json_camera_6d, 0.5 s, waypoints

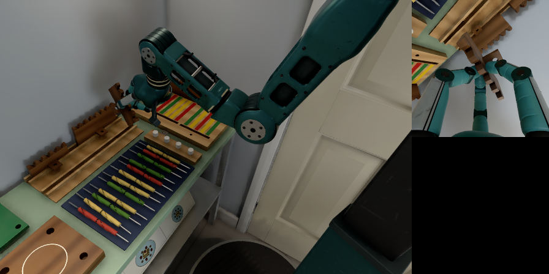R -220 -97 784, -71 24 66, -65 -58 -49, 3, tips 0 -6 150, 15 9 152, -6 3 150. Base. Camera 653, 10 -73 -67
{"arm": {"position": [-0.220, -0.097, 0.784], "rotation": [-0.264, 0.783, -0.563, -0.652, -0.575, -0.494], "gripper": 0.003, "thumb": [0.000, -0.006, 0.150], "index": [0.015, 0.009, 0.152], "middle": [-0.006, 0.003, 0.150]}, "base": [0.000, 0.000, 0.000]}

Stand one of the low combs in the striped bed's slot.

{"arm": {"position": [-0.145, -0.109, 0.837], "rotation": [-0.757, 0.321, -0.569, -0.336, -0.938, -0.083], "gripper": 0.019, "thumb": [0.000, 0.013, 0.136], "index": [-0.016, -0.009, 0.129], "middle": [0.020, -0.011, 0.128]}, "base": [0.000, 0.000, 0.000]}
